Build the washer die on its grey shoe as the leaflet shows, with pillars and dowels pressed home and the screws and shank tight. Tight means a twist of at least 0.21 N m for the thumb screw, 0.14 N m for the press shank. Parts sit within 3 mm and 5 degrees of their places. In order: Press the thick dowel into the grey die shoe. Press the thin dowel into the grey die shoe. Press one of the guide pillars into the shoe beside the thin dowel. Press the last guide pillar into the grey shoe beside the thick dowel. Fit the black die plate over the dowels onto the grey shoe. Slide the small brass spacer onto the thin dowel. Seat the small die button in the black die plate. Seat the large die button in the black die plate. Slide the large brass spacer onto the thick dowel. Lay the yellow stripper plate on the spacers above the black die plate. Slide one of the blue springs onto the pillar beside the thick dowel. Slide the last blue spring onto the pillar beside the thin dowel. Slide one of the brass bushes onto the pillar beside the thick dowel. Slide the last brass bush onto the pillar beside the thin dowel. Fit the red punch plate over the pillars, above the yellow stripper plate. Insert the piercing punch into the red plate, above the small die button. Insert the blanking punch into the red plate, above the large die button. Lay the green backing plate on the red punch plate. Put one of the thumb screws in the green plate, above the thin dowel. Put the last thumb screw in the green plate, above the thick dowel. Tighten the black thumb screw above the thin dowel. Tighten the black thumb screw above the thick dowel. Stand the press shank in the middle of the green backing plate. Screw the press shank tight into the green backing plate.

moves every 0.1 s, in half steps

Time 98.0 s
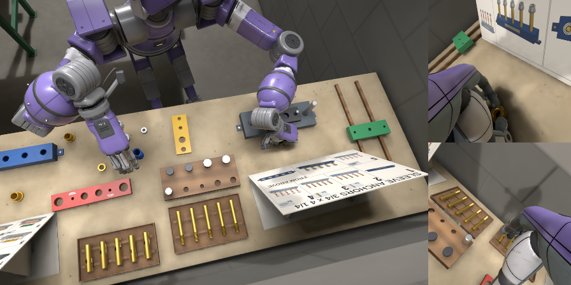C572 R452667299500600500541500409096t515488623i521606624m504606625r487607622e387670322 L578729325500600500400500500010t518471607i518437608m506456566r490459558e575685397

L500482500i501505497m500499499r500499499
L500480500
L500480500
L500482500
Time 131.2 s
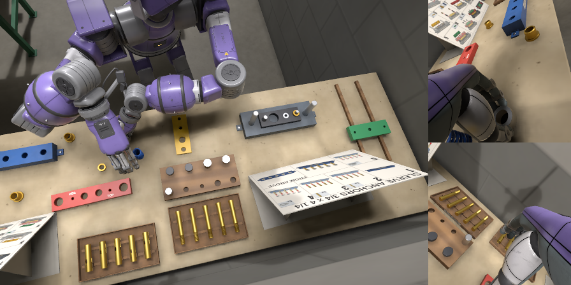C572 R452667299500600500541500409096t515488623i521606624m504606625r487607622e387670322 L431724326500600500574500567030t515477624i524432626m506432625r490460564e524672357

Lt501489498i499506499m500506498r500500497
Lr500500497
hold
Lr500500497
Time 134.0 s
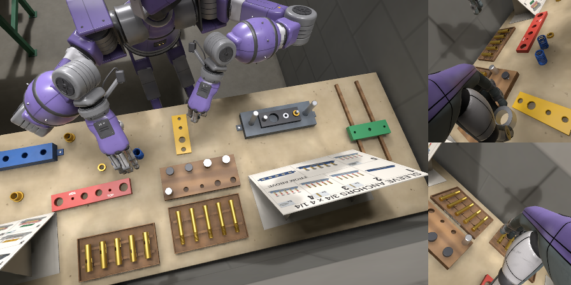C572 R452666300500600500541500409096t515488623i521606624m504606625r487607622e387669323 L502689338500600500540500592029t515477625i524433626m506433625r490457556e575655396

L591490515500482500500e536510574
L593490514502484499500e532508574
L595492514501484497500
L597494513501482497500
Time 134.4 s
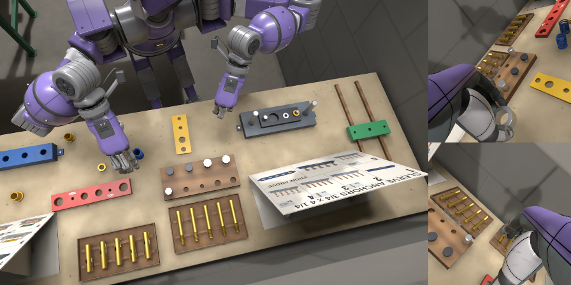C572 R452667299500600500541500409096t515488623i521606624m504606625r487607622e387670322 L518687341500600500530500595029t515477625i524433626m506433625r490457556e582658411

L598494510500482500500
L595496510500484500500
L597498509500484500500
L599498508502484499500
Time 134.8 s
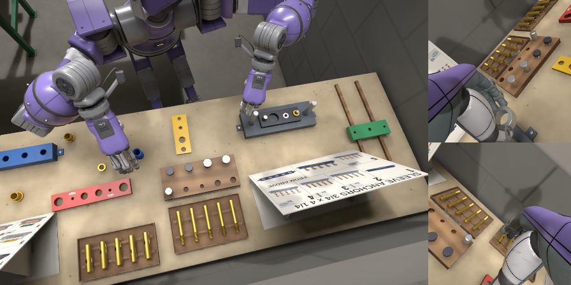C572 R452667299500600500541500409096t515488623i521606624m504606625r487607622e387670322 L541686343500600500517500599029t515477625i524433626m506433625r490457556e585661425

L599498508502484499500
L597498506499484498500
L594500504499484498500e500504538
L580508505500486500500e500502531
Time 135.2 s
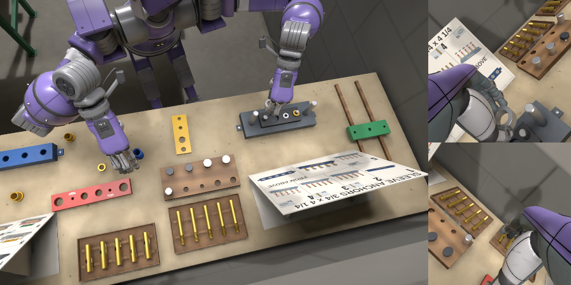C572 R452667300500600500541500409096t515488623i521606624m504606625r487607622e387670322 L561686344500600500506500600029t515477625i524433626m506433625r490457556e585664434

L566518504500490500500
L545532505500494500500
L528544504499496498500m500504499
L513556502
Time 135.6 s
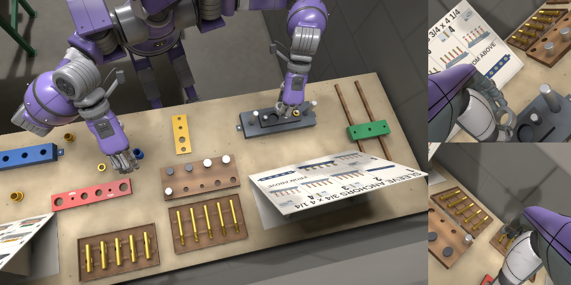C572 R452667299500600500541500409096t515488623i521606624m504606625r487607622e387669322 L569693345500600499502501600029t515477625i524433626m506433625r490457556e585666439

L506562501
L503564501
L501560502
L501548502
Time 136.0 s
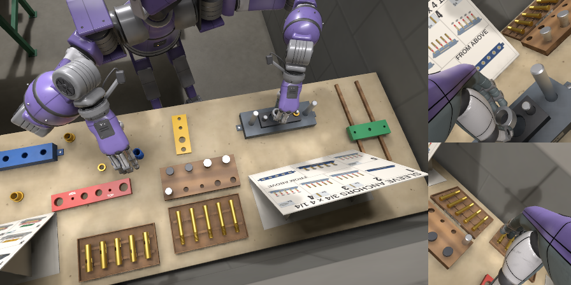C572 R452667299500600500541500409096t515488623i521606624m504606625r487607622e387669322 L570705345500600500502500600029t515476625i524433626m506432626r490457556e585669442

L501534502
L501528502
L500524500
L500514500
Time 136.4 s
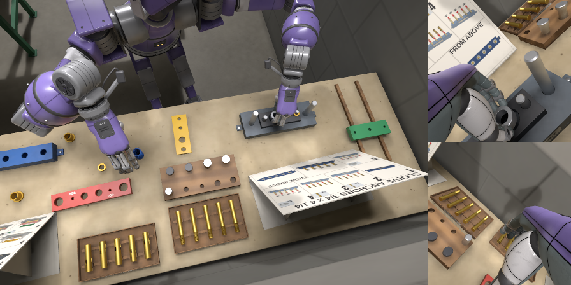C572 R452667299500600500541500409096t515488623i521606624m504606625r487607622e387669322 L570711346500600499502501600029t515476624i524433626m506432626r490457556e585670443

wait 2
L499500498
hold
L496500498
hold
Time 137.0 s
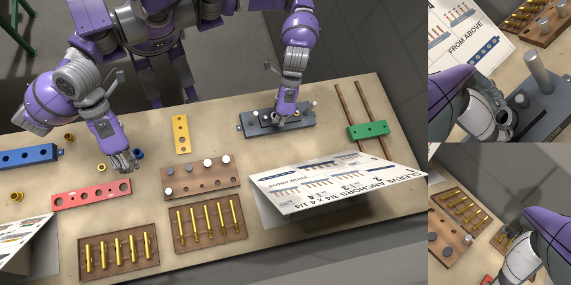C572 R452667299500600500541500409096t515488623i521606624m504606625r487607622e387669322 L570712345500600499502501600029t515476624i524433626m506432626r490457556e585671443

hold
hold
L499502498
L499506498
L499506498
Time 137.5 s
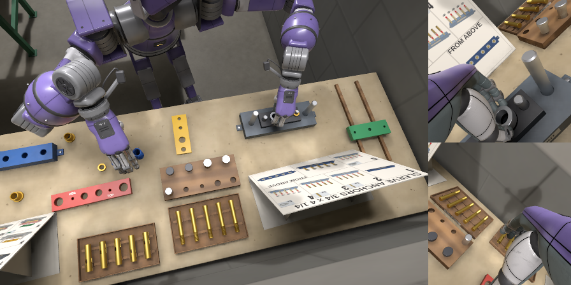C572 R452667300500600500541500409096t515488623i521606624m504606625r487607622e387669322 L569712345500600499502501600029t515476624i524433626m506432626r490457556e585671443

L500506500
L499506498
L499508498
hold
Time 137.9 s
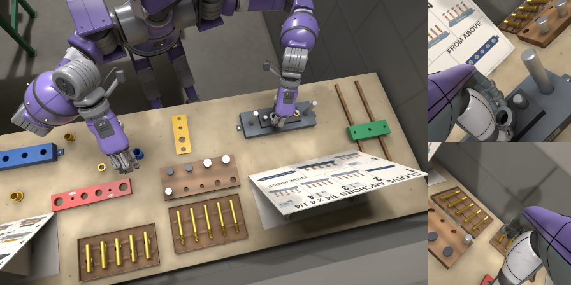C572 R452667300500600500541500409096t515488623i521606624m504606625r487607622e387669322 L569713345500600499502501600029t515477625i524434626m506433625r490457556e585671443

hold
hold
L500504500
hold
L499504503
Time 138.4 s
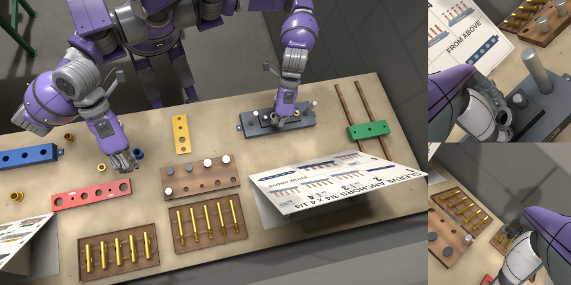C572 R452667300500600500541500409096t515488623i521606624m504606625r487607622e387669322 L569714345500600499502501600029t515477625i524434626m506433625r490457556e585671443

hold
L499502503
L501502502
hold
hold
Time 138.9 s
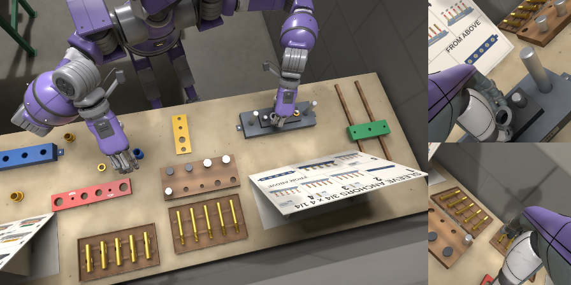C572 R452667299500600500541500409096t515488623i521606624m504606625r487607622e387669322 L569714345500600499502501600029t515476624i524433626m506432626r490457556e585671443

L502500499t500494499i500503499m500502499
L502498499t499500500i500501500m500501500
Lt500501500i500499500m500499500
L500496500t500502500i500498500m500498500
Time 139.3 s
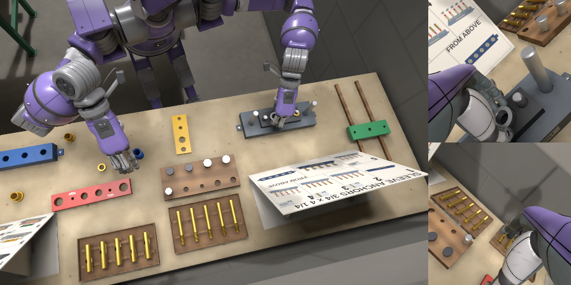C572 R452667299500600500541500409096t515488623i521606624m504606625r487607622e387669322 L570714345500600500502500600031t515478625i524432626m506432626r490457556e585671443

Lt500502500i500497500m500497500
Lt500503500i500495500m500496500r500501502
Lt500506500i499491500m500492500r500501505
Lt500504500i499493500r500503506
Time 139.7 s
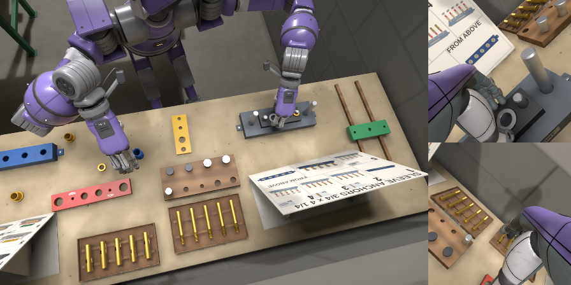C572 R452667299500600500541500409096t515488623i521606624m504606625r487607622e387669322 L570713345500600499502501600043t515483625i524424626m506425626r490458559e585671443

Lr500502506
Lr500501505
hold
Li500501500m500501500r500500502
hold
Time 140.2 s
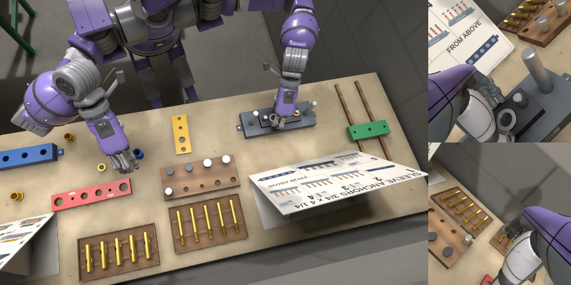C572 R452667299500600500541500409096t515488623i521606624m504606625r487607622e387669322 L570713345500600499502501600046t515484625i523423626m506423626r490460566e585671443

hold
Rm500499500
Ri498500500m500485500r500492501
Ri496500500m500453485r500462496
Ri495500500m501446465r502438471
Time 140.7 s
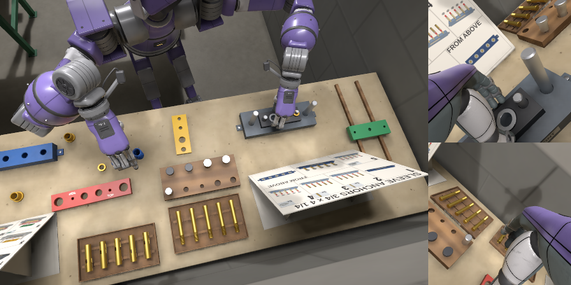C572 R452667300500600500541500409085t515488623i518605624m504570617r487579621e387669322 L570713345500600499502501600046t515484625i523423626m506423626r490460566e585671443

Rm502461454r503448450
Ri498500500m502484466r503475455
Rm501495484r501496475
Rr500500491
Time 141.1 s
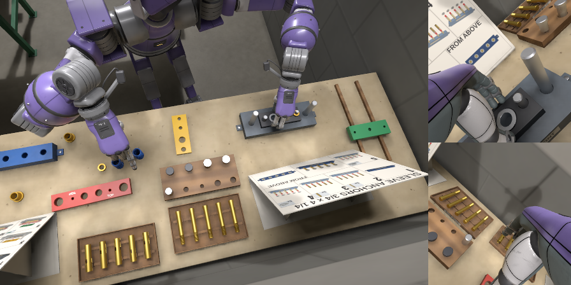C572 R452667299500600500541500409072t515488623i515605624m506544575r490540569e387669322 L570713345500600499502501600046t515484625i523423626m506423626r490460566e585671443

Rr500501496
R496504500t500502501i500498501m500500499 L500494500
R487514501t500509503i500491503m500500498r500500498e471498513 L500482500
R472526501t500504501i500496501m500500499r500500499e445496529 L500462500e501488494
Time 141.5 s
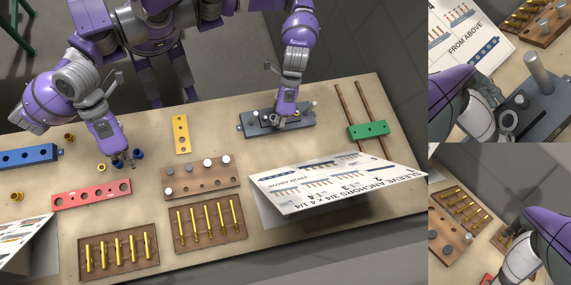C572 R451669300499600500541500409063t515493625i515599626m506543574r490540566e385669324 L570711345500600499502501600046t515484625i523423626m506423626r490460566e585671443

R455538499t500503501i500498501e426500543 L497442499e500480493
R445546498t500509502i500493502m500500499r500500499e420506554 L497430499
R437558496t500501500i500502499m500500501r500500501 L498428501
R435560498t500505499i500498499r500500501 L506430501
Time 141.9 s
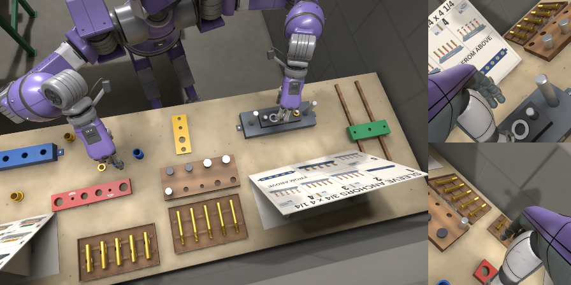C572 R439679299500600500541500409057t515498626i515596626m506543574r490540566e369671334 L569697345500600499502501600046t515484625i523423626m506423626r490460566e585667441

R431562498t500505498i500494497 L514434503502498499500
R432564500t500508496i500490494 L527446509t500503500i500497500m500496500
R433566499t500509491i500489487 L543456516501496502500
R441566499t500512483i500489484 L561470526t500504500i500496500m500496500
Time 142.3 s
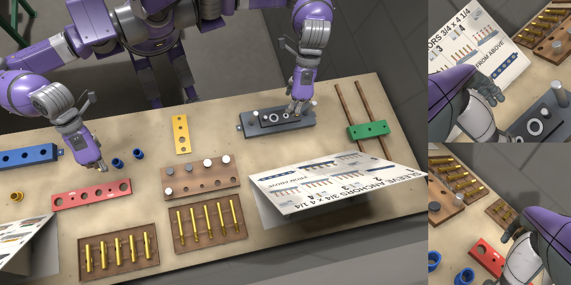C572 R425692299499600500541500409038t516509619i516582616m506543574r490540566e353669352 L576686348500600500500500600051t515486625i523420626m506420626r490460566e585665440

R450564498i501490489 L575482534500494500500t500505500i500495500m500496500
R460566499t500506492i500497495e473476559 L585490539500494500500
R468564501t500503497i500498499 L587492538500494500500t500506500i500494500m500494500
R472564501t500504499i500498500 L586492537502494499500
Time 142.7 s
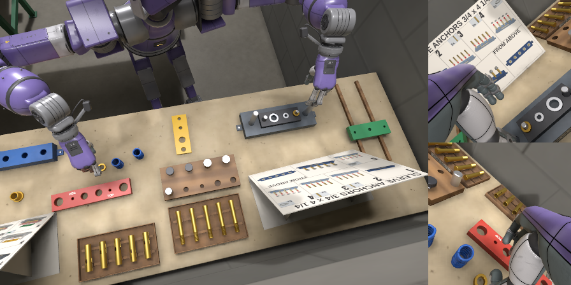C572 R417706299500600500541500409027t516517607i516575608m506543574r490540566e347663365 L593684356499600500496500600063t515492625i523414626m506414626r490460566e585666446

R475568501i501495499m500500499r500500499 L577494535501494497500t500506500i500494500m500494500
R481564500t500501500i500499500m500501500r499500500 L561496526
R485556498t500502499i500498499m500500499r500500499 L541498517500496500500t500504500i500496500m500496500
R489546497t501501500i500501500m500500501r500500501 L525500510
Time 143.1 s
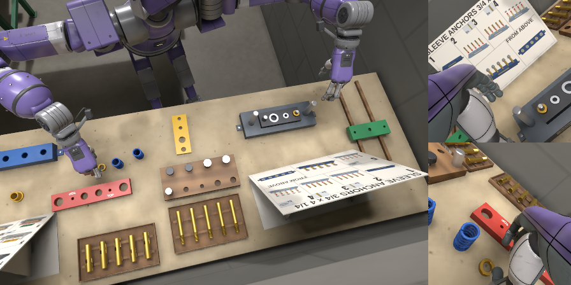C572 R414717299500600500541500409023t516520606i517573607m506544574r490540566e346661369 L604683360500600500493500600073t515497625i523409626m507409626r490460566e584666448

R494538499
R498532501
R500528500
R500520500m500500499
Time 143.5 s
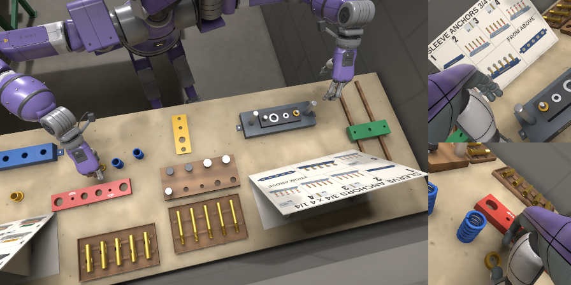C572 R413725299500600500541500409023t517521607i517573607m506544575r490540567e346661368 L605683361500600500493500600075t514498625i523408626m507408626r490460566e584666448

R500510500r500500499
hold
hold
R502508499
R502518499
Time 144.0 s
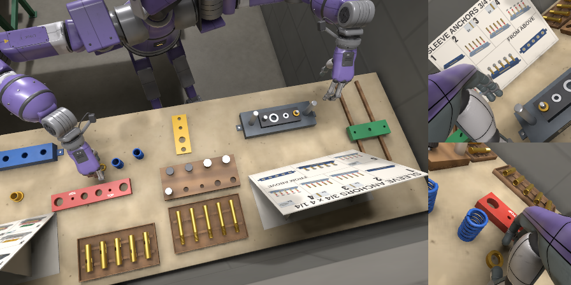C572 R413726299500600500541500409023t517521607i517573607m506544574r490540566e346662368 L605683361500600500493500600075t514498625i523408626m507408626r490460566e584666448

R502524499
R500522500
R500514500
hold
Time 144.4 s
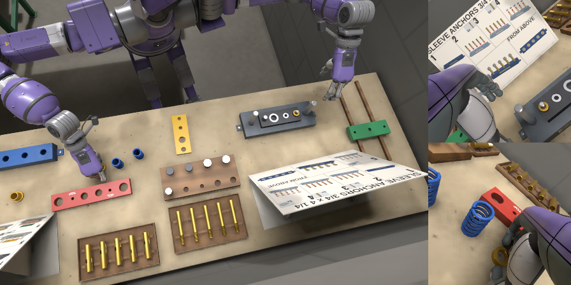C572 R413730299500600500541500409023t517521607i517573607m506544574r490540566e346662367 L605683361500600500493500600075t514498625i523408626m507408626r490460566e584666448

hold
Rt500503500i500498501
Rt500505500i500496501
Ri500495501
Ri501495500
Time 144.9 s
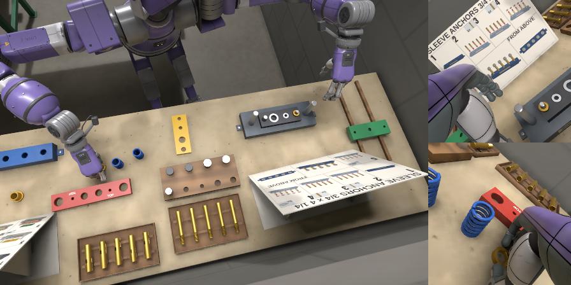C572 R413730298500600500541500409017t517524607i517570608m506544574r490540566e346662367 L605683361500600500493500600075t514498625i523408626m507408626r490460566e584666448

Rt501502500i501495500
Ri501495500
Rt500501500i499500500
Rt499500499i500499499
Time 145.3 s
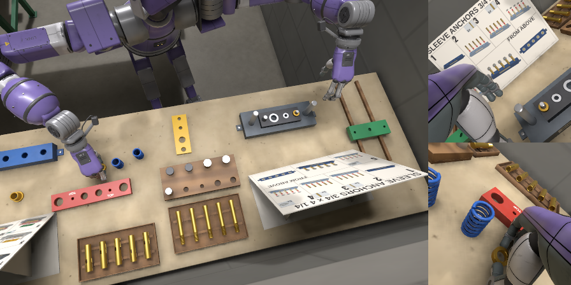C572 R413730298500600500541500409014t517526607i518566608m506544574r490540566e346662367 L605683361500600500493500600075t514498625i523408626m507408626r490460566e584666448

R500496500t499502498i500497498m500500497r500500497
R500488500t500502499
R500480500t501503499i501496499m500500497r500500497
R500478500m500500497r500500497
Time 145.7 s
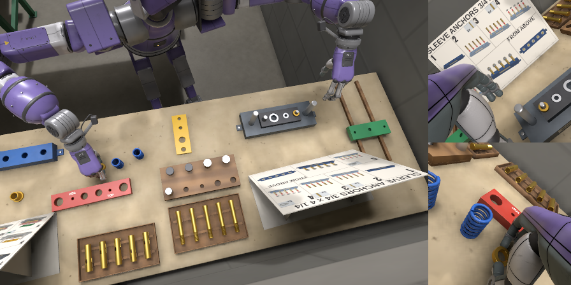C572 R413728299500600500541500409013t517526606i517565607m506544571r490540563e346662367 L605683361500600500493500600075t514498625i523408626m507408626r490460566e584666448

R500480500t500503499i501495499m500500497
R500478500m500500497r500500497
R502470499m500500497r500501497
R503458501
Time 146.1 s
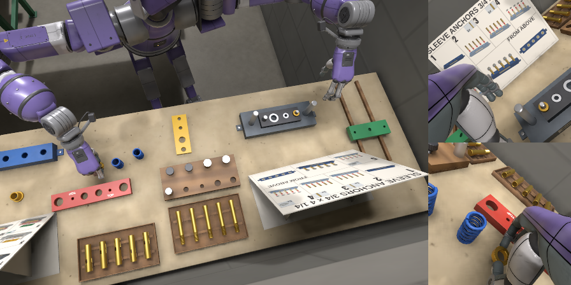C572 R413723299500600500541500409012t518527606i518566608m506544567r490541559e346661368 L605683361500600500493500600075t514498625i523408626m507408626r490460566e584666448

R504438500m500501498r500501499
R506422499e498504501
R515418502500498500500e502512492
R529424508500496500500
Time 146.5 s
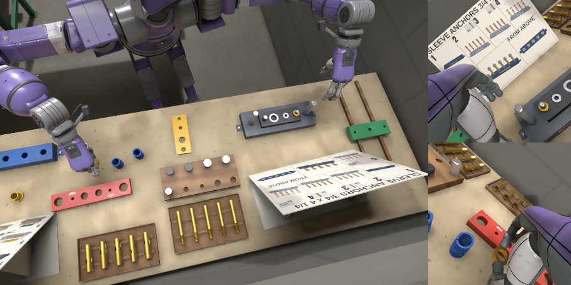C572 R415708299500600499541500409013t518527606i518566608m506545565r490542558e346661368 L605683361500600500493500600075t514498625i523408626m507408626r490460566e584666449

R544444515501494502500 L500500500
R560456517500492500500
R577472523502490499500
R589482527500488500500
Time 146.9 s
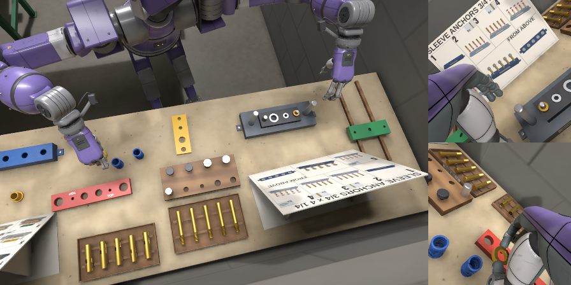C572 R427699302500600500546500411013t518527606i518566608m506545565r490542558e350667358 L605683361500600500493500600075t514498625i523408626m507408626r490460566e584666448

R591490526500486500500
R594490527500486500500
R592486528500486500500e572532414
R590486529500486500500 Le498494501
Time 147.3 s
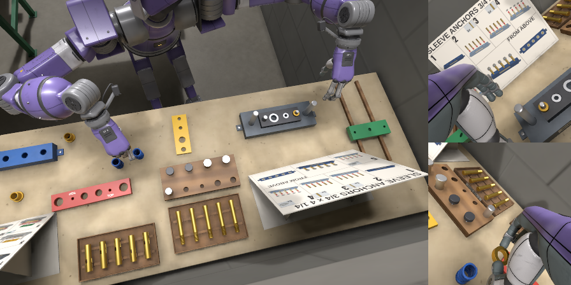C572 R446696308500600500554500416013t518527606i518565608m506545565r490542558e363675340 L605683361500600500493500600075t514498625i523408626m507408626r490460566e584666448

R589488530500488500500e586518426
R590490529502488499500e594518431
R590490529502486499500
R592482528500486500500
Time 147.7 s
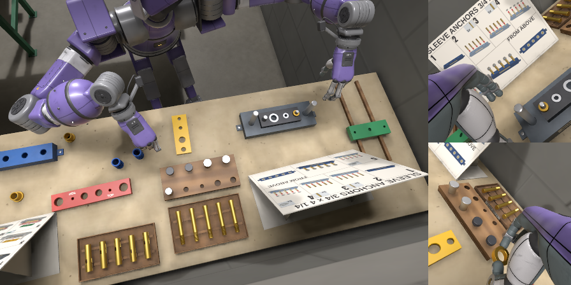C572 R464694314500600500562500421012t518527606i518565608m506545565r490542558e381678326 L605683361500600500493500600075t514498625i523408626m507408626r490460566e584666448

R593484530500486500500
R595486529500486500500
R595488529499486498500
R589488527499488498500
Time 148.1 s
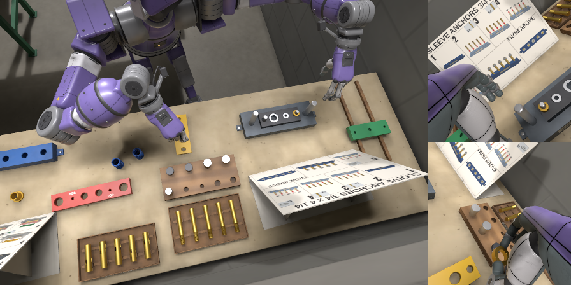C572 R484691320499600500569500428012t518527606i518565608m506545565r490542558e402677318 L605683361500600500493500600075t514498625i523408626m507408626r490460566e584666448

R589488527499488498500e580466486
R592492528500488500500e581462490
R590494529500490500500
R592498531499490498500
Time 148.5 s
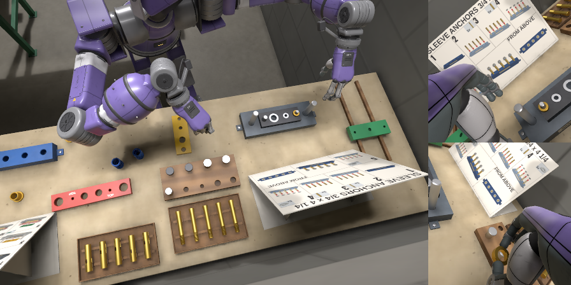C572 R502689326499600500575501434012t518527606i518565608m506545565r490542558e420671315 L605683361500600500493500600075t514498625i523408626m507408626r490460566e584666448

R592498531499492498500
R593498532499494498500
R595500533501494497500
R598504534501494497500e579470522
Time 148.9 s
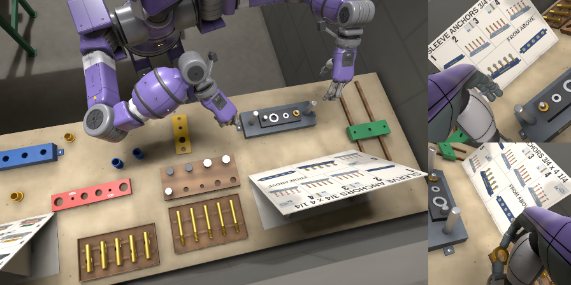C572 R519689331499600500578500437012t518527606i518565608m506545565r490542558e439668318 L605683361500600500493500600075t514498625i523408626m507408626r490460566e584666448

R593504530499494498500t499501499i501495497m500500499r500501499e574470525
R589500527499494498500e574476530 Le499494503
R588500526500494500500
R591502526499494498500e571476539
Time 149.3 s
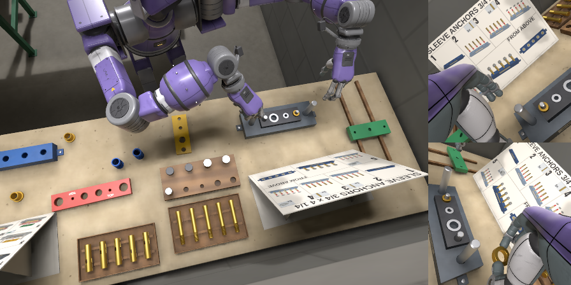C572 R541689338499600500581501441013t517527606i518565607m506545564r490543557e455663324 L605683361500600500493500600075t514498625i523408626m507408626r490460566e584665449

R586508525499494498500e558466537
R575510522501494497500e549460538
R557518517e535470530
R537526510e521480520
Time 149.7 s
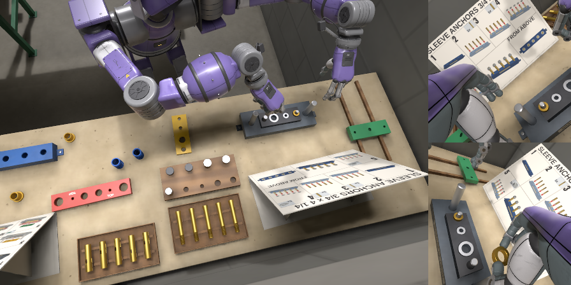C572 R556691343499600500583501444013t517527606i518565607m506545564r490543557e465656332 L605683361500600500493500600075t514498625i523408626m507408626r490460566e584666449

R519542505e510494508
R511548503e506508501
R506552499
R503554498
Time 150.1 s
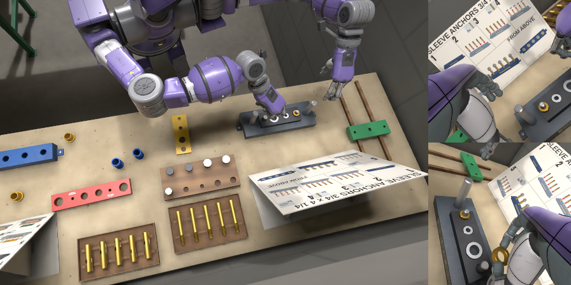C572 R560701344500600500583500444013t517527606i518565607m506545564r490543557e467657333 L605683361500600500493500600075t514498625i523408626m507408626r490460566e584665449

R502546499
R502534499
R500528500
R500526500
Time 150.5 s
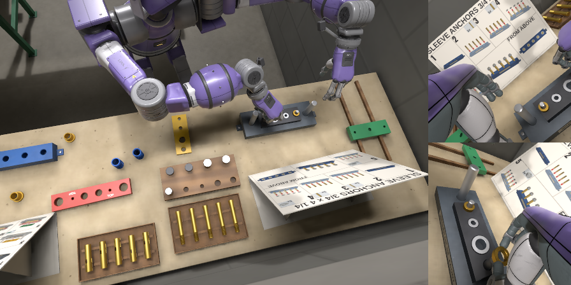C572 R560709344500600500583500444013t517527606i518565607m506545564r490543557e467661332 L605683361500600500493500600075t514498625i523408626m507408626r490460566e584665449

hold
R499504498
hold
R500500500
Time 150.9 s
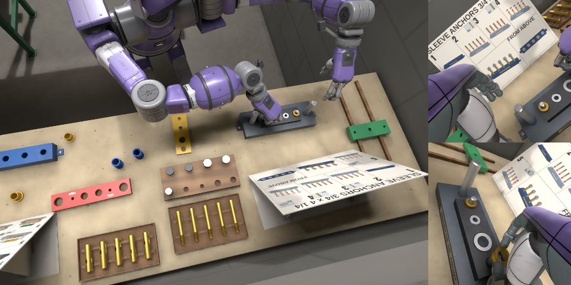C572 R560711344500600500583500444013t517527606i518565607m506545564r490543557e467662332 L605683361500600500493500600075t514498625i523408626m507408626r490460566e584665449

hold
R500500500497500502500
R500500500496500505500
R501502502496500505500
R501502502496500505500
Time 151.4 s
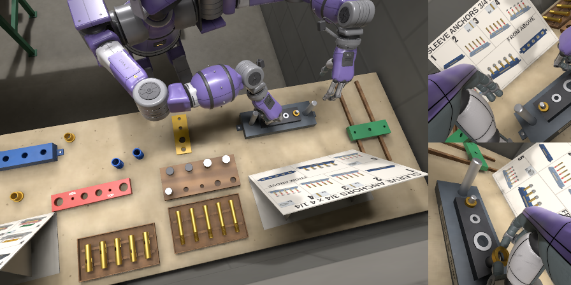C572 R560711344498600498583501444013t517527606i518565607m506545564r490543557e468662333 L605683361500600500493500600075t514498625i523408626m507408626r490460566e584665449

R500502500494500506500
R502502499494500506500
R503502501496500505500
R501502502496500505500
